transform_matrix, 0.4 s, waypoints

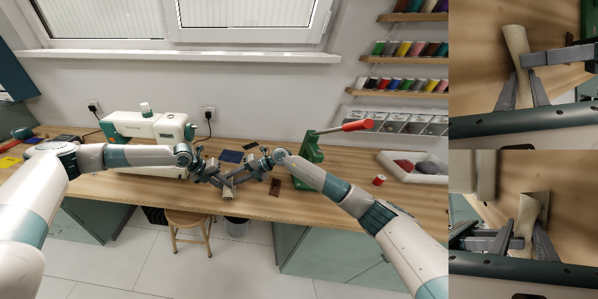R 634 43 34, -2 79 -61, 2 -61 -79, 41. L 599 54 30, 16 -61 -78, 2 -79 62, 24. Base. Camera 141 11 589, 79 9 -61, 11 -99 0
right matrix: 0.999 0.022 -0.023 0.634 0.032 -0.608 0.793 0.043 0.003 -0.794 -0.608 0.034; gripper: 0.041
left matrix: 0.986 0.023 0.162 0.599 0.118 -0.787 -0.605 0.054 0.114 0.616 -0.779 0.030; gripper: 0.024
base: 0.000 0.000 0.000

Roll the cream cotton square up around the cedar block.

right matrix: 1.000 0.019 -0.025 0.634 0.031 -0.611 0.791 0.042 0.000 -0.791 -0.611 0.038; gripper: 0.056
left matrix: 0.987 0.024 0.162 0.599 0.119 -0.787 -0.605 0.054 0.113 0.616 -0.780 0.029; gripper: 0.019
